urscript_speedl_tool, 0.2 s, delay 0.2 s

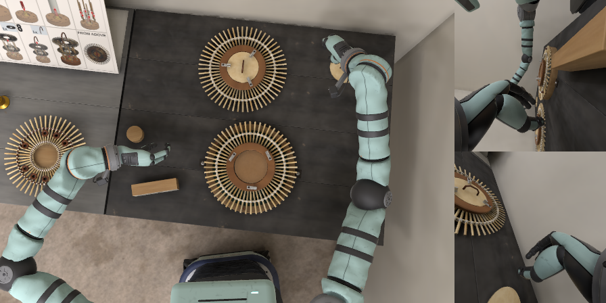R 268 1048 407, 1 98 21, -45 -18 88, 10, tips 13 24 104, 13 55 105, 5 36 63. L -176 1063 154, 48 72 50, -87 40 27, 27, tips 13 -19 105, 18 -58 105, 4 -59 105. Base. Camera 1137, 0 99 13, 100 0 0

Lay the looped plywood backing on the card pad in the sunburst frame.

speedl(in_tool([-0.125, -0.057, 0.013, 0.30, 0.53, 0.96]), a=5) # right
rq_move(225) # right
set_thumb([0.000, 0.000, 0.000]) # right
set_index([0.000, 0.000, 0.000]) # right
set_middle([0.000, 0.000, 0.000]) # right
speedl(in_tool([0.000, -0.002, 0.001, 0.00, 0.00, 0.00]), a=5) # left
rq_move(169) # left
set_thumb([0.000, 0.000, 0.000]) # left
set_index([0.000, 0.000, 0.000]) # left
set_middle([0.000, 0.000, 0.000]) # left
set_base([0.000, 0.000, 0.00])
